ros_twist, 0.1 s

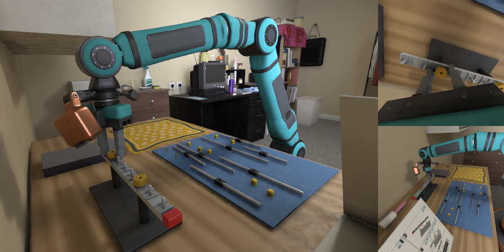R 867 -243 109, 0 0 -100, -28 96 0, 39. Base. Camera 1112 200 303, -75 -60 -27, -62 79 -3

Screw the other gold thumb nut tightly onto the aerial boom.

twist: {linear: {x: 0.000, y: 0.000, z: 0.000}, angular: {x: 0.00, y: 0.00, z: 0.00}}
gripper: {position: 0.037}
cmd_vel: {linear: {x: 0.000, y: 0.000}, angular: {z: 0.00}}
